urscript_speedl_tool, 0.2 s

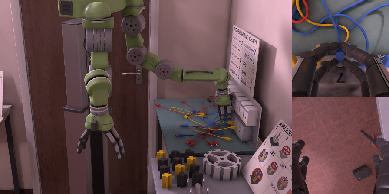R -153 654 1141, 0 100 0, 96 0 -29, 126, tips 18 -74 147, 18 74 147, -18 74 147, -18 -74 147. L 451 864 1892, 16 99 2, -5 -1 100, 0, tips 18 7 147, 18 -9 148, -18 -11 146, -18 10 147. Base. Camera 918, 0 37 93, 100 -1 0

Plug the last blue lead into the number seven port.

speedl(in_tool([0.000, 0.000, 0.000, 0.00, 0.00, 0.00]), a=5) # right
rq_move(0) # right
set_thumb([0.000, 0.000, 0.000]) # right
set_index([0.000, 0.000, 0.000]) # right
set_middle([0.000, 0.000, 0.000]) # right
set_ring([0.000, 0.000, 0.000]) # right
speedl(in_tool([-0.004, -0.001, -0.003, 0.00, 0.18, 0.07]), a=5) # left
rq_move(255) # left
set_thumb([0.000, 0.000, 0.000]) # left
set_index([0.000, 0.000, 0.000]) # left
set_middle([0.000, 0.000, 0.000]) # left
set_ring([0.000, 0.000, 0.000]) # left
set_base([0.000, 0.000, 0.00])
